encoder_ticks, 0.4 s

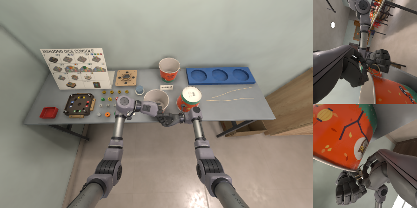R joints 24 1 59 94 -96 87, 497 -9 937, -3 75 66, -12 65 -75, 0, tips 14 42 109, 21 50 110, 5 45 64, -12 42 57, -28 40 52. L joints 23 -4 69 -115 89 52, 521 -20 947, 40 -57 -72, 51 79 -34, 0, tips 15 -41 108, 21 -49 109, 5 -44 66, -12 -41 59, -27 -39 53. Torso joints 502. Base. Head 0 62. Camera 224 0 1596, 47 0 -88, 0 -100 0
2319,2055,2717,3116,954,3037,0,14,42,109,21,50,110,5,45,64,-12,42,57,-28,40,52,2309,2007,2838,739,3060,2644,0,15,-41,108,21,-49,109,5,-44,66,-12,-41,59,-27,-39,53,502,0,0,2048,2049,2754

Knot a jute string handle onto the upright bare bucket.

2285,2056,2789,3099,988,3086,0,16,48,106,20,44,107,5,45,64,-12,42,57,-27,40,52,2329,2011,2812,740,3092,2620,0,16,-45,107,21,-45,107,5,-44,67,-12,-41,60,-27,-39,54,502,0,0,2048,2049,2754
